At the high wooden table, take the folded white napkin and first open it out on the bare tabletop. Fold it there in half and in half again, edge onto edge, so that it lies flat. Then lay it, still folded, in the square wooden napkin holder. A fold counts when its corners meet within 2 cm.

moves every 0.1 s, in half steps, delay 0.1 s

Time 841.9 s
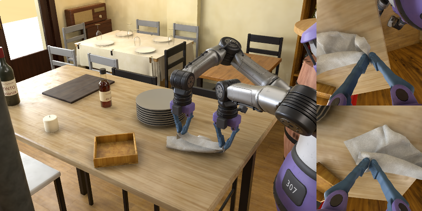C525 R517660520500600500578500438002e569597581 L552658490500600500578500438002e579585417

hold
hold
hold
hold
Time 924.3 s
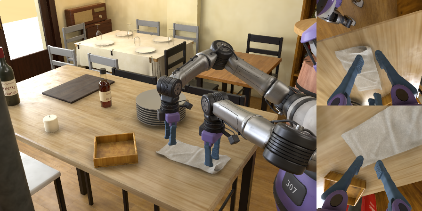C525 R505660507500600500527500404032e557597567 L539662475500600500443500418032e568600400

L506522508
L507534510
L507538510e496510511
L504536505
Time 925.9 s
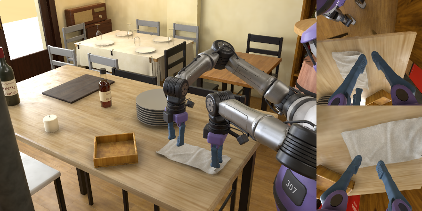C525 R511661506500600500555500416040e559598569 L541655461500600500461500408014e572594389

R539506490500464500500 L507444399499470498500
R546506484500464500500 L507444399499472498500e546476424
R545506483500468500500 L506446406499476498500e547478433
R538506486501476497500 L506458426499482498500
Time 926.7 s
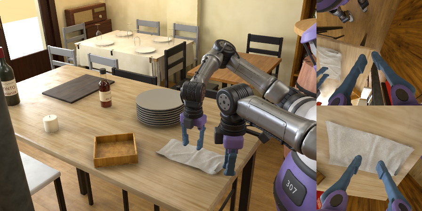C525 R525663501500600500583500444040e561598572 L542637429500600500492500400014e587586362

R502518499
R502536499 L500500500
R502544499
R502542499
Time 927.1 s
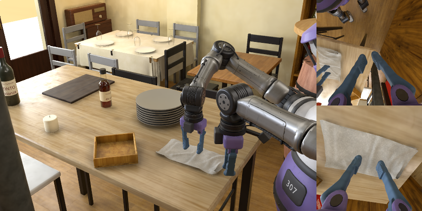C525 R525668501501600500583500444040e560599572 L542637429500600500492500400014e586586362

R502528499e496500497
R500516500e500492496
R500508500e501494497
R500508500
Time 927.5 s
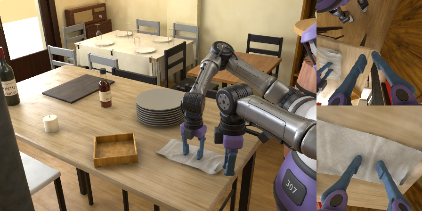C525 R526674501500600500583500444040e559599571 L542637429500600500492500400014e586586362

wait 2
R500508500500500500490
R500506500500500500490
R500506500500500500490
R500506500500500500490
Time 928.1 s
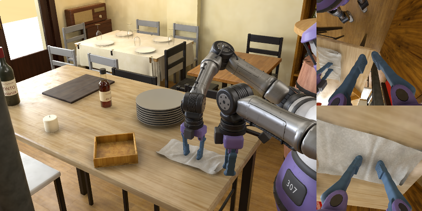C525 R526674501500600500583500444031e559599571 L542637429500600500492500400014e586586362

R500506500500500500490
R500506500500500500490
R500506500500500500490
R500506500500500500491
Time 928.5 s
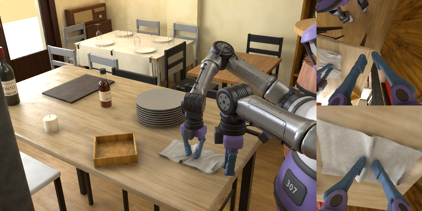C525 R526674500500600500583500444013e559599571 L542637429500600500492500400014e586586362

R501504502500500500495
R501504502
R500506500
hold
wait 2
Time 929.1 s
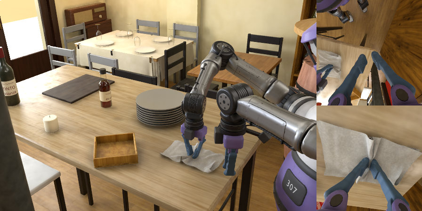C525 R526674500500600500583500444003e559599571 L542637429500600500492500400014e586586362

R500508500
hold
hold
R498506501
hold
hold
R500508500
hold
R500506500
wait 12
R500508500
hold
R500506500
hold
hold
hold
hold
hold
hold
hold
hold
R500508500
hold
R500506500
hold
hold
hold
R498486501
R495468504
R494446505
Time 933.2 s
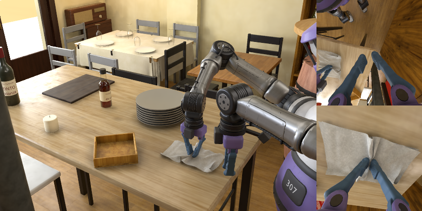C525 R525672501500600500583500444003e559599571 L542637429500600500492500400014e586586362

R492428506
R486420509
R479424512
R471428518e506490499
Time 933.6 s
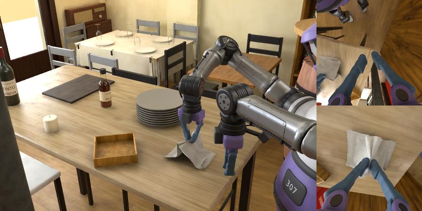C525 R523656503500600499583500444003e563594572 L542637429500600500492500400014e586586362

R465434524
R461438525
R465448524
R488498508502500499500
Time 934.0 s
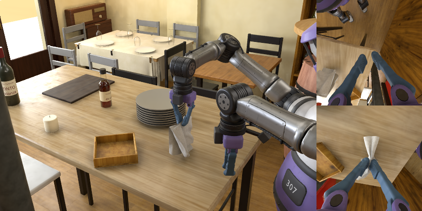C525 R515642508500600499583500444003e565591571 L542637429500600500492500400014e586586362

R517548489
R539560475
R552548466
R555544462
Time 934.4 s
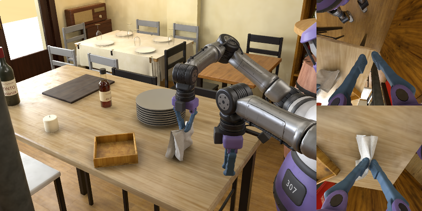C525 R520650505500600500583500444003e564592571 L542637429500600500492500400014e586586362

R553548463
R550554467e488510493
R548556470
R547558468
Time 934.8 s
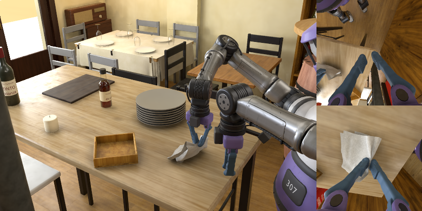C525 R532661497500600500583500444003e562592570 L542637429500600500492500400014e586586362

R543556470
R533546477
R523534484
R513518494
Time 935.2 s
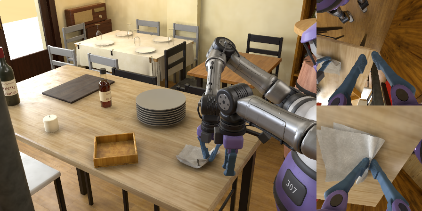C525 R540672491500600500583500444003e559593565 L542637429500600500492500400014e586586362

R504506498
hold
R500500500
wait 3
R495482503
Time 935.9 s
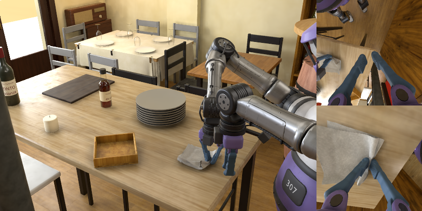C525 R541674490500600500583500444003e558594564 L542637429500600500492500400014e586586362

R488462508
R484442512
R479426512e519488517
R486416509e520486513
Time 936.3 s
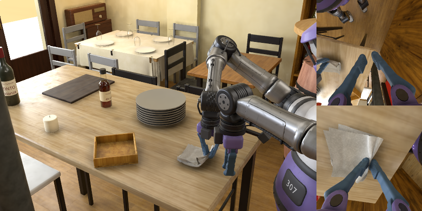C525 R539666492500600500583500444003e561592566 L542637429500600500492500400014e586586362

R495416503
R503416496
R508418494
R507434497
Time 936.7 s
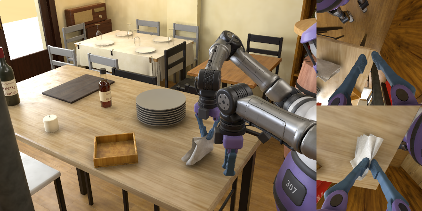C525 R537647493500600500583500444003e565587568 L542637429500600500492500400014e586586362

R505454497
R504476498
hold
hold
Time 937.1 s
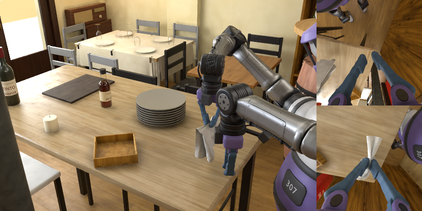C525 R539636492500600500583500444003e568583566 L542637429500600500492500400014e586586362

hold
hold
hold
hold
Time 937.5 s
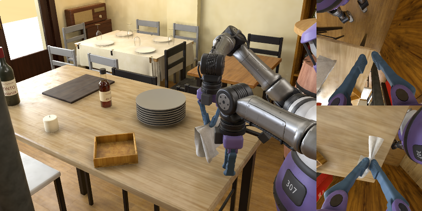C525 R539636492500600500583500444003e568583566 L542637429500600500492500400014e586586362

hold
hold
hold
hold
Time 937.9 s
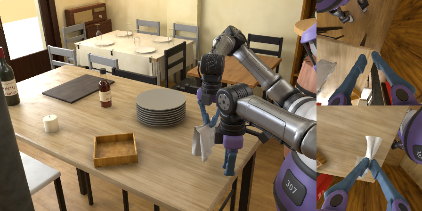C525 R539636492500600500583500444003e568583566 L542637429500600500492500400014e586586362

hold
hold
hold
hold
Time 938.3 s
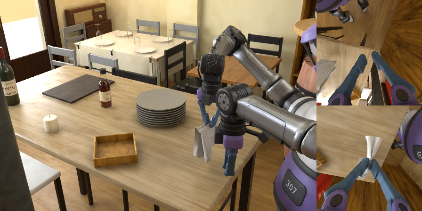C525 R539636492500600500583500444003e568583566 L542637429500600500492500400014e586586362

hold
hold
hold
hold
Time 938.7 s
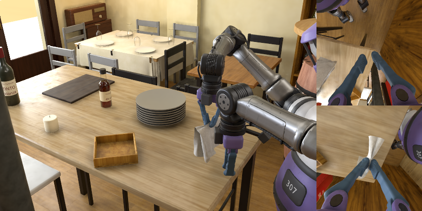C525 R539636492500600500583500444003e568583566 L542637429500600500492500400014e586586362

hold
hold
hold
hold
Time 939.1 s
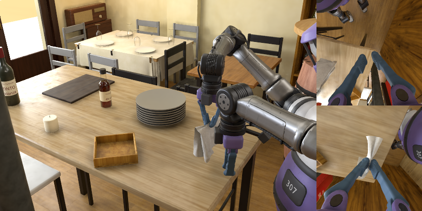C525 R539636492500600500583500444003e568583566 L542637429500600500492500400014e586586362

hold
hold
hold
hold
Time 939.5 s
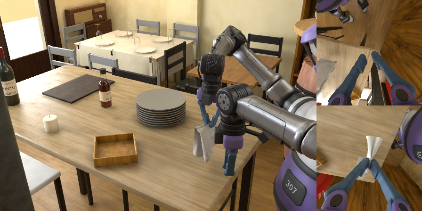C525 R539636492500600500583500444003e568583566 L542637429500600500492500400014e586586362

hold
hold
hold
hold
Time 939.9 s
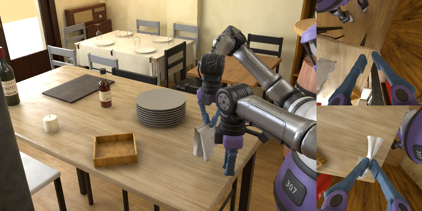C525 R539636492500600500583500444003e568583566 L542637429500600500492500400014e586586362

hold
hold
hold
hold
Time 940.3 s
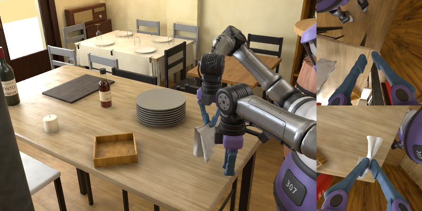C525 R539636492500600500583500444003e568583566 L542637429500600500492500400014e586586362

hold
hold
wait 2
R496510502495500494500
R495522503491500486500
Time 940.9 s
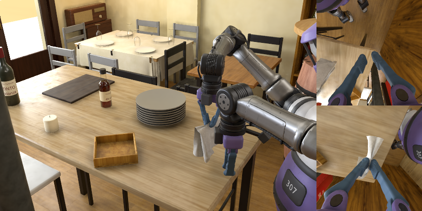C525 R539637492501600500583499444003e568583566 L542637429500600500492500400014e586586362

R490536507487500482500
R483546511484500477500e476550525
R470542521483500475500
R457536530483500475500
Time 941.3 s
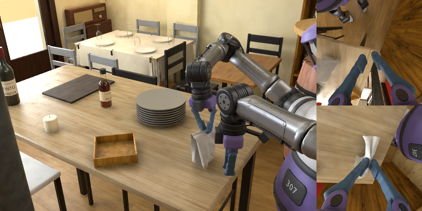C525 R535645494516598489581480445003e564590570 L542637429500600500492500400014e586586362

R451536533485500478500
R450538533488500484500
R451544533493500490500
R453550532e490510494
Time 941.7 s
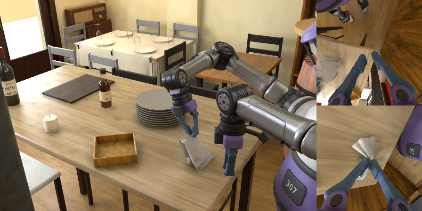C525 R525653501531593478577462448003e561600574 L542637429500600500492500400014e586586362

R455552531
R456552528502502504500
R456554528505500506500
R456552528506500508500e491500486
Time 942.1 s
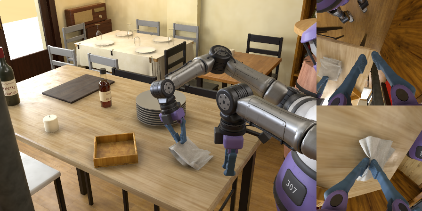C525 R515665508531593479577463448003e558604573 L542637429500600500492500400014e586586362

R465544524506500508500e494494487
R475530517504500509500
R488514508
R497504504
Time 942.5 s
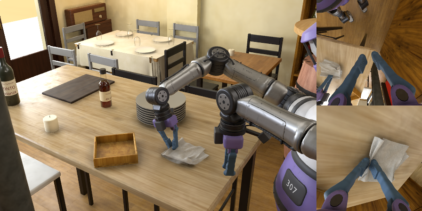C525 R508674513526595482579469447003e556605570 L542637429500600500492500400014e586586362

hold
hold
R505486496495502503500
R511472490487502506500
R518456487479502508500
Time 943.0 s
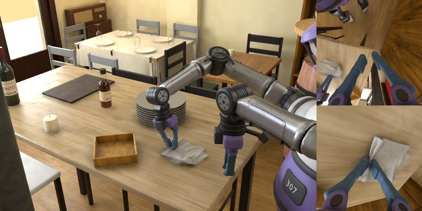C525 R508673513525595481578469446003e557605571 L542637429500600500492500400014e586586362

R523446482475504508500
R526442481476504510500
R528442480480504514500
R528442480483504515500
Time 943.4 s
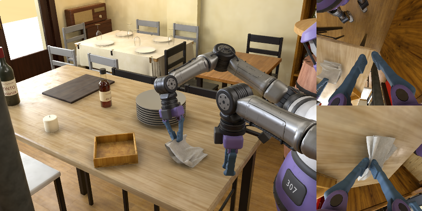C525 R513662509517592465580466450003e564604580 L542637429500600500492500400014e586586362

R528444480485504514500
R523456484490504512500
R514470489493502508500
R506484495495502504500
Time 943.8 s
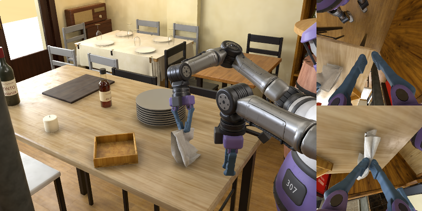C525 R519650505505589455582470451003e572603587 L542637429500600500492500400014e586586362

hold
hold
R500502500
hold
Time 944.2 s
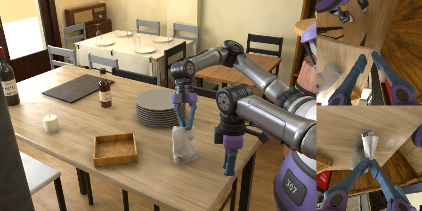C525 R520648504503588453582471450003e573603588 L542637429500600500492500400014e586586362

hold
hold
hold
hold
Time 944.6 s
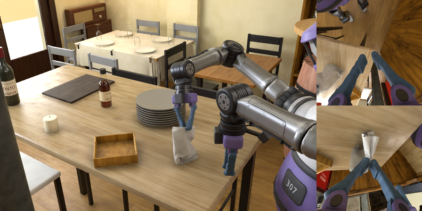C525 R520648504503588453582471450003e573603588 L542637429500600500492500400014e586586362

hold
hold
hold
hold
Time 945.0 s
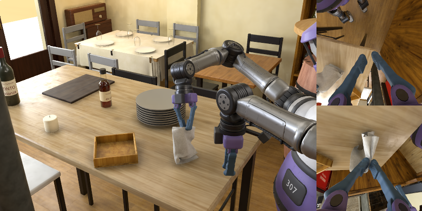C525 R520648504503588453582471450003e573603588 L542637429500600500492500400014e586586362

hold
hold
hold
R496494502507500501500
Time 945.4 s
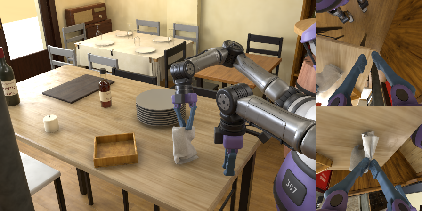C525 R520648504503588453582471450003e573603588 L542637429500600500492500400014e586586362

R495488504515500504500
R492482506522500505500
R490476507527500505500
R488476508529500506500
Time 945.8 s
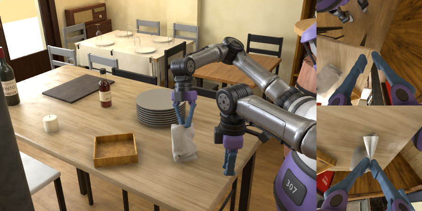C525 R518645505501594465582479447003e572598584 L542637429500600500492500400014e586586362

R487476511532502507500
R484478512532502507500
R480478514532500507500e489470459
R476478519532500507500
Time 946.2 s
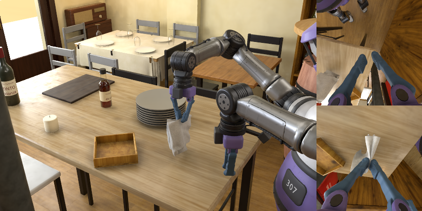C525 R515640508496599488583496444002e570589576 L542637429500600500492500400014e586586362

R474480519529502506500
R477486516524502504500
R483490511518500505500
R492496506510500502500
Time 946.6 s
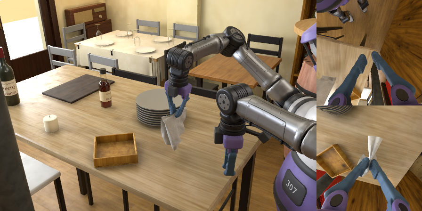C525 R510636511493599508582511444002e568584567 L542637429500600500492500400014e586586362

R499498503503500501500
hold
hold
hold
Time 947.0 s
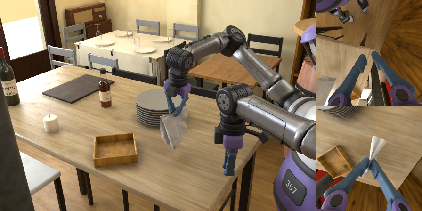C525 R509635512492599511582513444002e567583565 L542637429500600500492500400014e586586362

hold
hold
hold
hold
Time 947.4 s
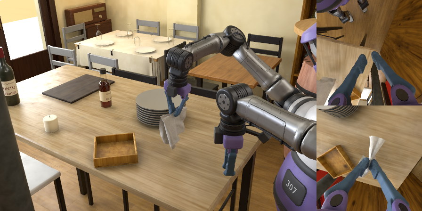C525 R509635512492599511582513444002e567583565 L542637429500600500492500400014e586586362

hold
hold
hold
hold
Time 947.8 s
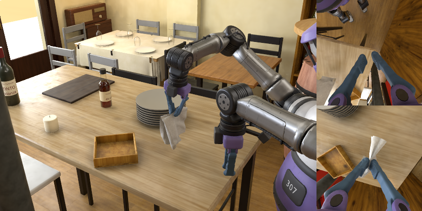C525 R509635512492599511582513444002e567583565 L542637429500600500492500400014e586586362

hold
hold
hold
hold
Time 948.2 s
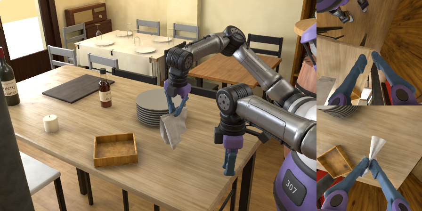C525 R509635512492599511582513444002e567583565 L542637429500600500492500400014e586586362

hold
hold
hold
hold
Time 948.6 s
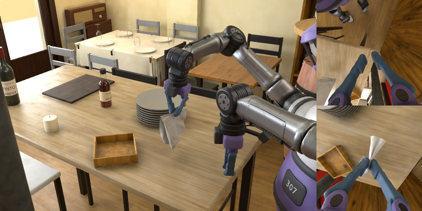C525 R509635512492599511582513444002e567583565 L542637429500600500492500400014e586586362

hold
hold
hold
hold
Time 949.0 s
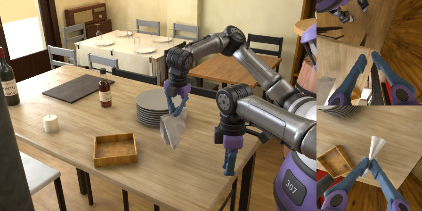C525 R509635512492599511582513444002e567583565 L542637429500600500492500400014e586586362

hold
hold
hold
hold
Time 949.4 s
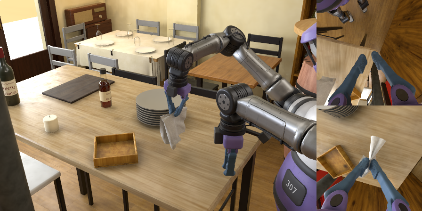C525 R509635512492599511582513444002e567583565 L542637429500600500492500400014e586586362

hold
hold
hold
hold
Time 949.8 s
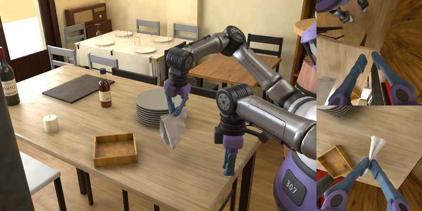C525 R509635512492599511582513444002e567583565 L542637429500600500492500400014e586586362

hold
hold
hold
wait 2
R504518498502500508500
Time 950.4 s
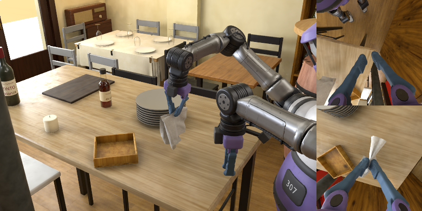C525 R509635512492599511582513444002e567583565 L542637429500600500492500400014e586586362

R508538494505498515500e500514518
R522548485508498521500e495518518
R537552475510500524500e501504506
R550548467512500525500e497498493
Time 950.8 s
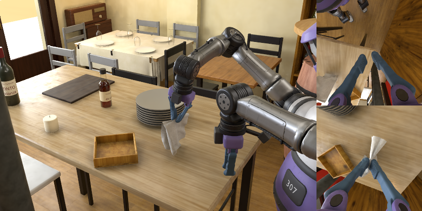C525 R512642510482597515581523445002e567585568 L542637429500600500492500400014e586586362

R557542461512500521500e487500482
R555544462508500512500e482498473
R553552463503500505500e475508472
R552556466e468520475
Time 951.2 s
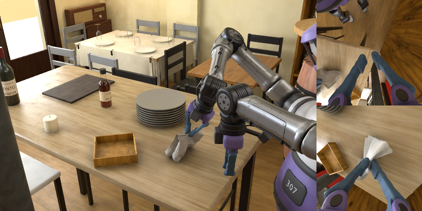C525 R523653502467592523576540448002e565584564 L542637429500600500492500400014e586586362

R550556467e468518471
R550558467497500495500e470520470
R549558467495500489500e464540480
R538548473493500490500e464548491
